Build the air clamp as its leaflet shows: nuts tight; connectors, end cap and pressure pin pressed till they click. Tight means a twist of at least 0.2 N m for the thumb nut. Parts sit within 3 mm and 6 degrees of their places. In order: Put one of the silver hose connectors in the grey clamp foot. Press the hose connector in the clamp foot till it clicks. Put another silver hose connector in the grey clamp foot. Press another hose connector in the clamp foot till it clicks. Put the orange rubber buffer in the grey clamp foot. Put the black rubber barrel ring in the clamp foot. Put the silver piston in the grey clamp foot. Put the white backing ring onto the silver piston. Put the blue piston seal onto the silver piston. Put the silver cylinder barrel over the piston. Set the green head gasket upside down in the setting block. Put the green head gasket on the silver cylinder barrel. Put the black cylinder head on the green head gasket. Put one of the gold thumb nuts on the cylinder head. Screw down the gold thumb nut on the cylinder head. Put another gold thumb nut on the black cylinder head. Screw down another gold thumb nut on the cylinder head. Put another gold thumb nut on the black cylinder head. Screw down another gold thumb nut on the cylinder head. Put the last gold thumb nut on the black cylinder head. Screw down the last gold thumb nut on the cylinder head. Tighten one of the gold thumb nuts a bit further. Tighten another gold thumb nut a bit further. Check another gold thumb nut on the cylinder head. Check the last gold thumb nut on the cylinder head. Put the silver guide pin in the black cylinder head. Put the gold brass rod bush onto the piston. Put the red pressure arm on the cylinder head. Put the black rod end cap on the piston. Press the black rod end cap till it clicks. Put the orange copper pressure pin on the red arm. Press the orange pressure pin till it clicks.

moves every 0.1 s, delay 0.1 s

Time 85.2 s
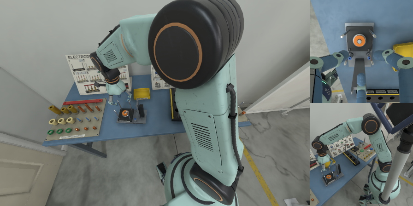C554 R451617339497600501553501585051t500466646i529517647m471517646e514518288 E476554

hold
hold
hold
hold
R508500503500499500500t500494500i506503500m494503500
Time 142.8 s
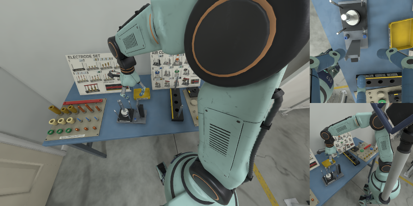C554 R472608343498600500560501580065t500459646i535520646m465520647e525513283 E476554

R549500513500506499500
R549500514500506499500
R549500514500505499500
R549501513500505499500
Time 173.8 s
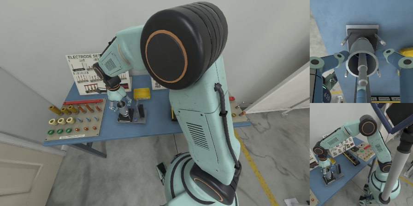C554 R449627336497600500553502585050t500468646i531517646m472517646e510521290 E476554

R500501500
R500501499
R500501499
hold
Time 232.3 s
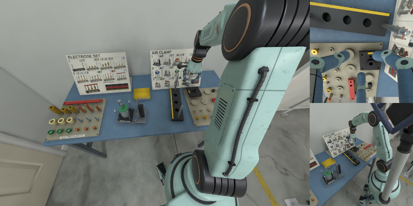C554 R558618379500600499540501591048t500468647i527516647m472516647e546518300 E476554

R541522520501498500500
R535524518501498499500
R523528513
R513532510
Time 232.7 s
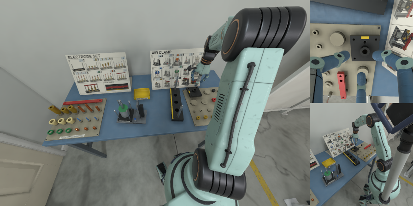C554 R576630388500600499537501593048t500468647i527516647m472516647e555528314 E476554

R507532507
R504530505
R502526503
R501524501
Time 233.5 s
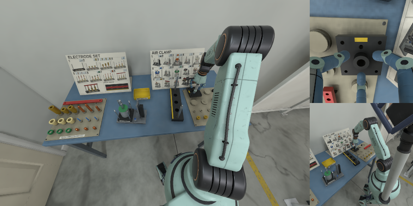C554 R578650390500600500537500593048t500468647i527516647m472516647e558537322 E476554

R500504500
R500501500
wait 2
R501501500t500505500i495497500m504497500
hold
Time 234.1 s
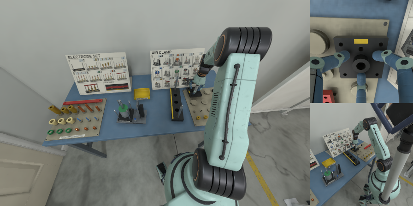C554 R578652390500600500537500593048t500468647i527516647m472516647e558538323 E476554

R501501499t500505500i495497500m505498500
Rt500505500i495497500m505498500
Rt500505500i495497500m505498500
Rt500505500i495497500m504497500
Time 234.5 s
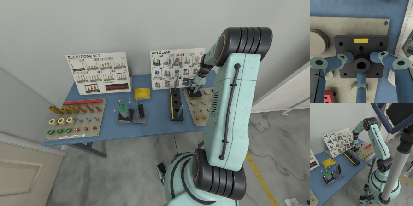C554 R578652390500600500537500593036t500474647i522513647m477513647e559538323 E476554

Rt500505500i494497500m504497500
Rt500501500i494497499m500499500
Ri493497499m500500499
Rt500503499i497499499m503498499
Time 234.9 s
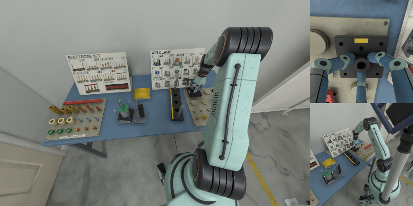C554 R578652390500600500537500593029t500478647i519510648m479512647e559537323 E476554

Rt500513494i485492492m516490492
Rt500523489i473485483m528484483
Rt500528484i466481474m535480475
R501499500
R501498500i467482476
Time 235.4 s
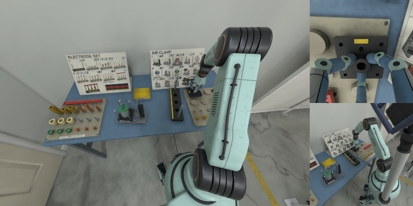C554 R578652390500600500537500593025t500480646i517509646m481512646e559538323 E476554

R500496501
R499494501i467483476m533479475
R499494500
R500495499
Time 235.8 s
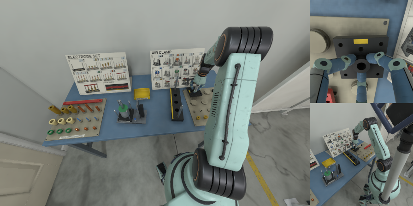C554 R578651390500600500537500593025t500481646i517509646m481512646e558537323 E476554

R501495500
hold
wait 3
Ri466484476
hold
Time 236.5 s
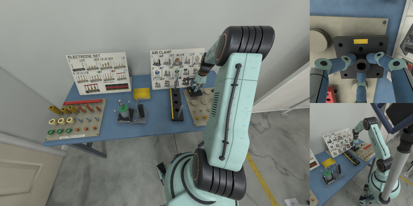C554 R579650390500600500537500593025t500481646i517509646m481511646e558537322 E476554

hold
hold
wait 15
R500493500
R500488500
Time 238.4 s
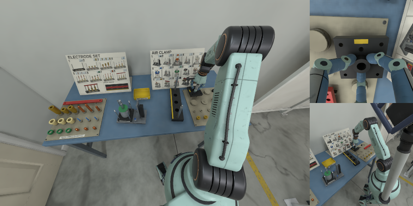C554 R579650390500600500537500593025t500481646i517509646m480511646e558536322 E476554

R500484499
R499480499t499526486i466485476m534480475
R496476497
R493472494
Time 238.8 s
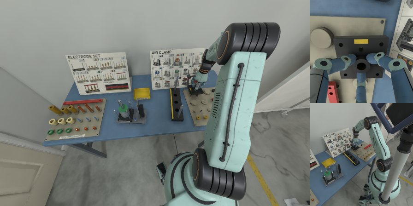C554 R578644390500600500537500593025t500481646i517509646m480511646e558534320 E476554

R489470488
R485468483
R482470480
R481471479
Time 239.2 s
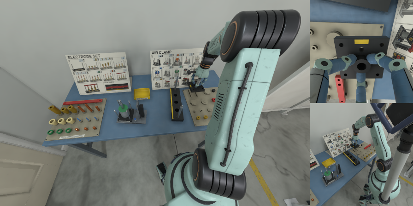C554 R574632385500600500537500593024t500481646i517510646m480511646e554526312 E476554

R480471480
R480471481
R479473481
R476476482
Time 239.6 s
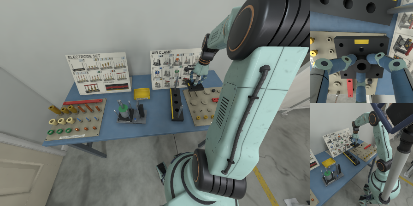C554 R565619377500600500537499593024t500481646i517510646m480511647e549518300 E476554

R471482485t499525486m535481475
R467488488500502500500
R463491491
R461493492499502501500
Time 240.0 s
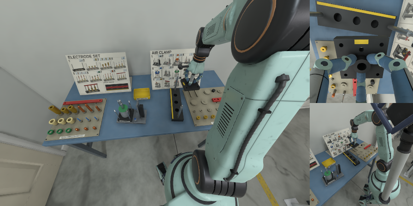C554 R551611369501600501539499592024t500482646i517510646m480511647e543512289 E476554

R461494493499502501500
R462494493500502501500
R460492492500502500500
R459491491500502500500t499524486m536481474
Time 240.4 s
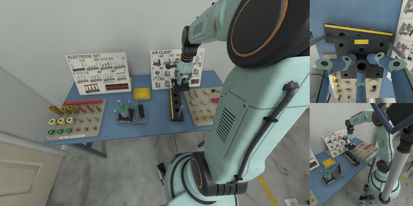C554 R536609366500600500541500591024t500482646i517510646m480511647e541511287 E476554

R460492491500502501500
R461493491499502501500
R462494491499502501500
R461495491500502501500
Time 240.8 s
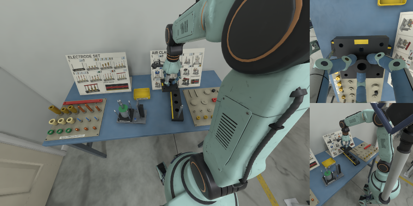C554 R518606362501600500544500590024t500482646i517510646m480511647e537511284 E476554

R462495490500502500500
R462496488500502500500t499524487m536482474
R462497486500502500500
R463498485500502501500t499523487
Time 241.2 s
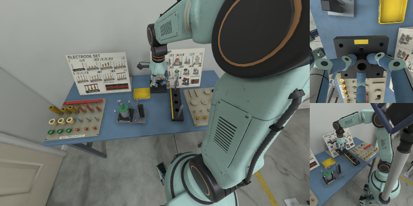C554 R501605358501600500547500588024t500482646i517510646m480511647e534511283 E476554

R463498485500502501500
R463498486
R463498486500502500500
R464498486
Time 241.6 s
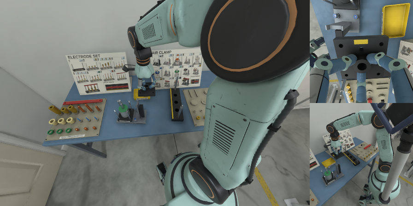C554 R485604351501600500549500587024t500482645i517510646m480512647e530512283 E476554

R463499485500502500500
R463499485
R466499486500502501500
R469498487
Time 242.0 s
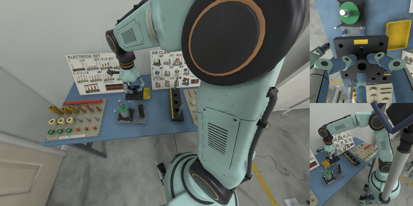C554 R469604345502600500551499586024t500482645i517510646m480512647e524514284 E476554

R472497488500501500500t499523488
R475497490500501500500t499523488
R479500491t499523488i466485477
R482502492t499523487
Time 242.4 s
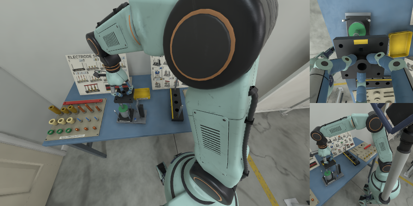C554 R455604339502600500553499584024t500482646i517509646m480512647e517516285 E476554

R485503494t499523487
R489504496t499522487
R494505498t499522487
R499505500t499522487i466486476m536481473
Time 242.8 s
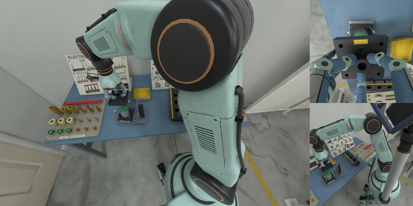C554 R449606337501600500553499585024t500482646i517510647m481512647e514517286 E476554

Rt499522488
Rt499522488
Rt499522488
Rt499522488
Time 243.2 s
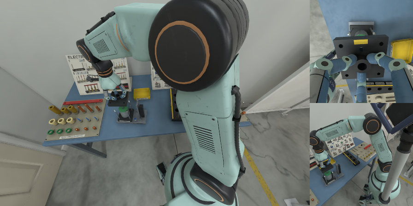C554 R449607337501600500553499585024t500482645i517510646m481512647e514518286 E476554

R500499500500501500500t499522488
R499500499t499522488
R499501499501502500500t499521488
R499502499501503499500t499521488
R499502500t499521488
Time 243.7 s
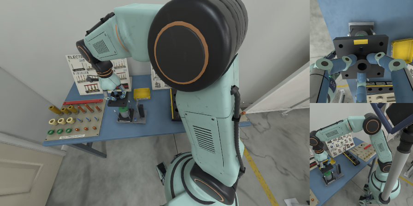C554 R449608337501600501555499583024t500482645i517510646m481512647e514518286 E476554

R499503500500502500500t499521488
R500504500t499521488
R501505500t499521488
R500505500t499521489i465487477
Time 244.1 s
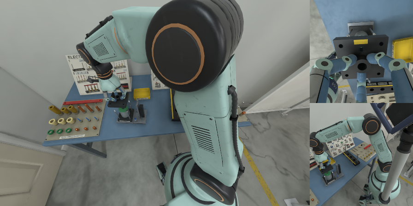C554 R448610336502600501557498582024t500482645i517510646m481512647e513518287 E476554

R500506499t499521489m537481473
R500506499t499521489
R500505500t499521489
R500504500t499521489
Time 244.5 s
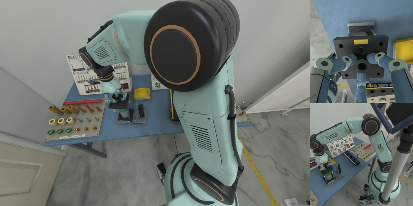C554 R448613336502600501557498582024t500482646i517510647m481512647e512519287 E476554

R501503500t498521489
R501502500t498521489
Rt498521489
Rt498521489m537482473
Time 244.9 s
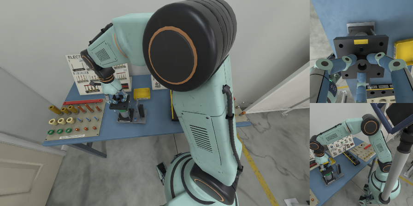C554 R448615336502600501557498582024t500482646i517510647m481512647e512519288 E476554

Rt498521489
Rt498521489
Rt498521489
R500499500t498521489
R500500500t498521489
R501501500t498521489
R501501500t498520489
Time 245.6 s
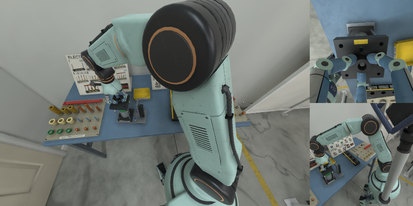C554 R448616337502600501557498582024t500482646i517510647m481512647e511519288 E476554

R500501500t498520489
R500502499t498520489
R500503500t498520489i465487477
R500503500t498520489
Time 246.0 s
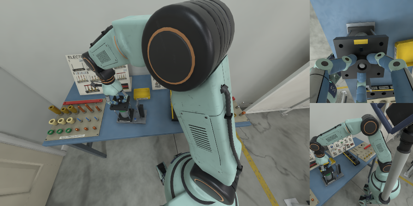C554 R448617336502600501557498582024t500482646i517510647m481512647e511520288 E476554

R500503500t498520489
R500504500t498520489
R501504500t498520489m537482472
R501503500t498520490
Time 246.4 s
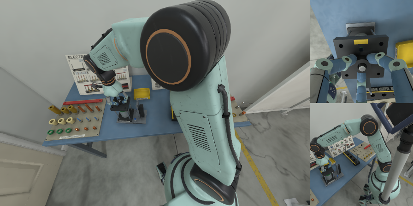C554 R448619337502600501558498582024t500482646i517510647m481512647e510520289 E476554

R500502500t498520490
R500501500t498520490i465488477
Rt498520489
Rt498520489
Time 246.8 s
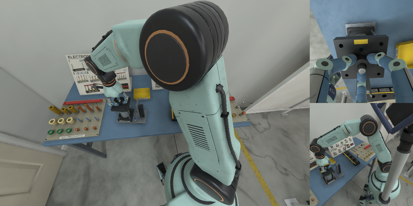C554 R449621337502600501558498582024t500482646i517510647m481512647e510520289 E476554

Rt498520489
Rt498520489
R500499499t498520489
R500500499t498520489
R500501500500499499500t498520490
R500501500t498520490
R499501499t498520490
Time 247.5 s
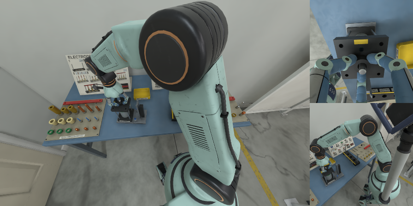C554 R449621337502600501557498582024t500482646i517510647m481512647e510521289 E476554

Rt498520490
R500500500t498520489
R500501500t498519489
R500501500t498519490
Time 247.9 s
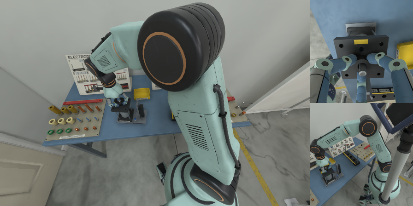C554 R448622336503600501557498582024t500482646i517510647m481512647e509521289 E476554

R500501500t498519490
R500501500t498519490
Rt498519490
Rt498519490
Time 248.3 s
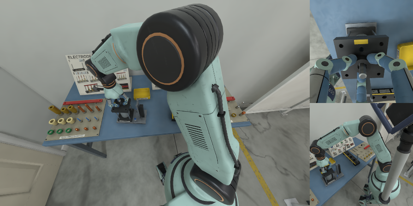C554 R448623336503600501557498582024t500482646i517510647m481512647e509521289 E476554

Rt498519490i465488477
Rt498519490
R500499500t498519490
R500500500t498519490
R501501500t498519490m538482472
R501503500t498519490
R501504500t498519490
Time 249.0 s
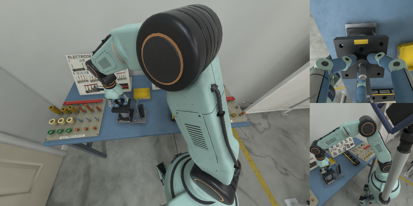C554 R448624336503600501557498582024t500482646i517510647m481512647e509521290 E476554

R501505500t498519490
R500505500t498518490
R500505500t498518490
R500505499t498518490i465489477
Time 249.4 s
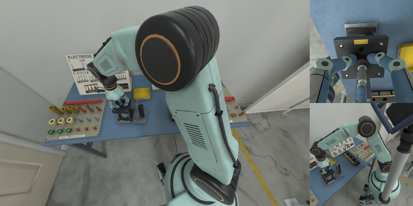C554 R448626337503600501557498582024t500482646i517510647m481512647e508522290 E476554

R500504499t498518490
R500503500t498518490
R501502500t498518491
R501501500t498518491
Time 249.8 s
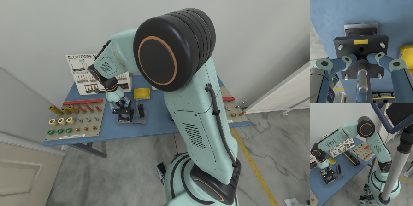C554 R448629336503600501557498582024t500482646i517510647m481512647e507523291 E476554

R500500500t498518491
Rt498518491
R500501500t498518491
Rt498518491
Rt498518491
Rt498518491
R500502500t498514494i474488485m530485481
Rt499505498i490497496m512495495
R500502500500500500500t500499500i501501500m499500500
Rt500497500i502502500m498502500
Rt500495500i504503500m496502500
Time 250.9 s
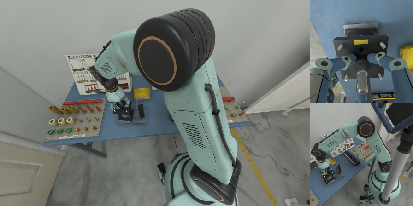C554 R448629337502600501557498582028t500480646i519511647m478513647e507523291 E476554

Rt500487500i511507500m491505500
Rt500485500i512507500m490506499
Rt500486500i511507500m491505499
Rt500490501i508505500m496502500
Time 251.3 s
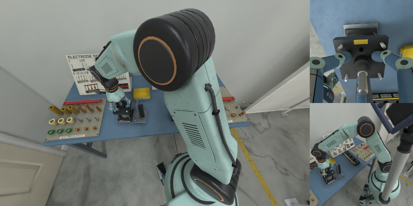C554 R448630337502600501557498582049t500468646i527516646m470517646e507523291 E476554

Rt500497501i501501500m502498500
Rt500512497i484491495m516490495
Rt500524492i470483487m528484487
Rt500528489i467481482m531482483
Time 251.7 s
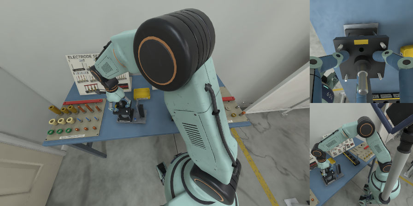C554 R448630337502600501557498582038t500471644i522513644m477513644e507523291 E476554

Rt500491504i510506504m491506504
R499498499t500485506i514509506m488509506
R500495500t500484506i516510506m486510506
R500492500t500492502i507505502m494504502
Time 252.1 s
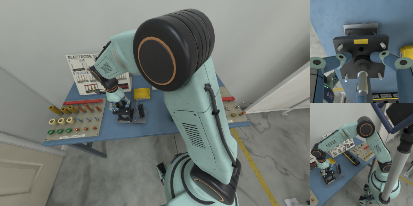C554 R448629337502600501557498582051t500467647i529516647m471517647e507523291 E476554

R501489500t500499500i500501500m500500499
R501485500t500503499i497498499m503498499
R500481500
R498477500
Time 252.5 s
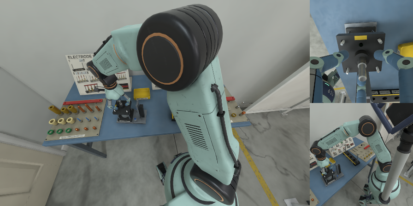C554 R449622337502600501557498582050t500467647i529517647m471517647e509521289 E476554

R499475500
R500476500
R500478501
R500482500
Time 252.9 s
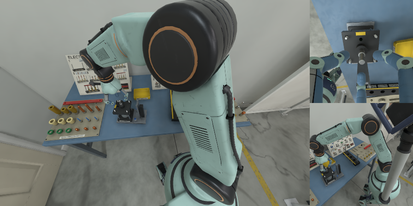C554 R448613337502600501557498582049t500467647i528516647m472516647e512519287 E476554

R500490500
hold
hold
R506500502500499500500t500501500m501499500
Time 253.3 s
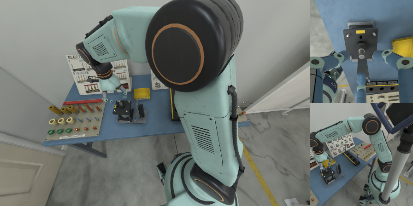C554 R448609337502600501557498582049t500467647i528516647m472516647e513518287 E476554

R514500504500498500500t500507498i491495497m509495497
R524499507500497501500t500503500i497498500m502499500
R531499509500496501500t500509497i489494496m511493496
R539500512500495500500t500499501i502501501m498501501
